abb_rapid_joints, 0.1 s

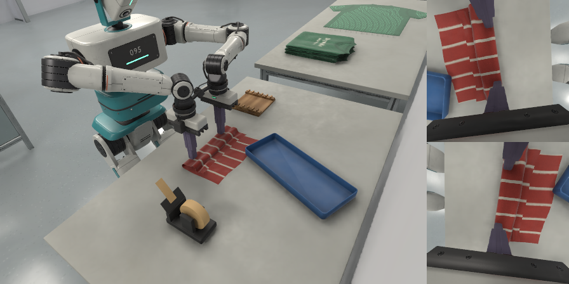R joints 112 18 -119 88 -67 70 145, 488 -79 27, 1 0 -100, 99 11 1, 0. L joints 89 25 -87 93 -91 92 -16, 472 83 27, 0 0 -100, -99 -11 0, 0. Torso joints 300. Base. Camera 1065 -519 659, -57 53 -63, 73 68 -8
T_ROB_R: MoveAbsJ [112.1,17.8,-119.0,88.0,-67.1,70.3,144.7], vmax, fine, tool0;
T_ROB_R: g_MoveTo 0.0;
T_ROB_L: MoveAbsJ [89.2,24.9,-87.0,92.5,-90.5,92.5,-16.3], vmax, fine, tool0;
T_ROB_L: g_MoveTo 0.0;
Set_torso [300.1];
Set_base [0.0,0.0,0.0];

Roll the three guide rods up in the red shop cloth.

T_ROB_R: MoveAbsJ [111.6,17.4,-119.0,86.9,-67.0,70.5,144.0], vmax, fine, tool0;
T_ROB_L: MoveAbsJ [89.2,24.7,-87.0,91.5,-90.6,92.4,-17.2], vmax, fine, tool0;
Set_base [-0.1,0.0,0.0];
